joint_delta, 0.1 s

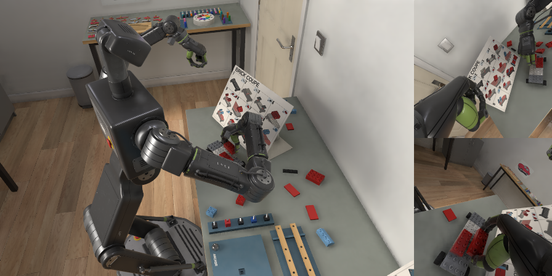R joints 56 37 -69 103 86 -65 -39, 407 -52 102, -1 -1 -100, -7 100 -1, 57, tips 16 9 124, 23 81 125, 6 81 125, -10 43 55, -22 42 50. L joints 62 66 -37 114 89 -82 2, 445 269 324, 0 -1 -100, -77 64 -1, 0, tips 17 -42 106, 20 -51 108, 7 -45 64, -10 -42 57, -21 -42 52. Torso joints 467. Base. Camera -157 -867 1061, 35 65 -68, 85 -52 -5

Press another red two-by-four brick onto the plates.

R489498496492492511491485t504548486i499474495m499476493r500499500l501500500 Lt504480485i504519485m500500500r500500500l500500500 B500500500
